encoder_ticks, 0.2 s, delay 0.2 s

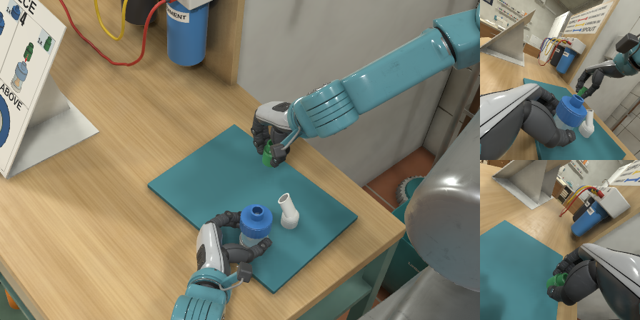R joints 113 29 -119 108 -125 66 -81, 553 -127 68, 1 0 -100, 99 -13 1, 21, tips 15 28 124, 22 62 125, 4 66 125. L joints 22 31 -44 115 34 -27 76, 452 -13 39, 0 -94 -34, -100 0 0, 35, tips 16 -19 125, 21 -68 125, 4 -71 125. Torso joints 263. Base. Camera -41 490 993, 49 -45 -74, -61 -79 8
3338,2379,695,3272,621,2800,1129,21,15,28,124,22,62,125,4,66,125,2301,2401,1549,3360,2430,1745,2908,35,16,-19,125,21,-68,125,4,-71,125,263,0,0,2048

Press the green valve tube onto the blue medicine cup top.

3393,2424,715,3290,688,2745,979,6,16,40,121,21,54,123,4,60,123,2302,2401,1549,3358,2431,1744,2908,20,17,-36,122,21,-58,123,4,-66,124,263,0,0,2048
